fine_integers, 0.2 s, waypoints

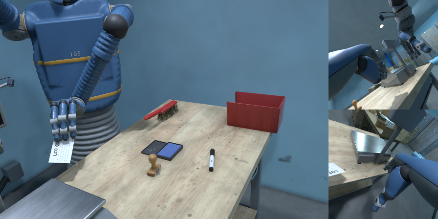R 805 -290 960, 0 0 -100, 100 0 0, 154, tips 26 -17 196, 37 167 198, 7 168 200, -22 169 194. L 707 -73 961, 86 -8 -50, -50 4 -87, 0, tips 27 -63 197, 37 -84 200, 8 -84 198, -22 -82 193. Camera 1718 123 1439, -90 19 -39, 24 97 -8
80455,-29046,96002,-22204,-22204,20,15360,2631,-1730,19637,3712,16714,19847,696,16794,19956,-2208,16853,19368,70725,-7334,96090,-15280,16642,-9616,0,2682,-6315,19714,3667,-8425,19986,751,-8379,19822,-2197,-8189,19316

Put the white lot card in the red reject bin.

80453,-29026,96017,-22211,-22219,20,15360,2631,-1722,19640,3712,16702,19851,695,16783,19960,-2208,16840,19372,70615,-5270,96601,-15402,16577,-9474,0,2882,-8281,19015,3600,-7051,19461,702,-8026,19641,-2162,-7956,19217
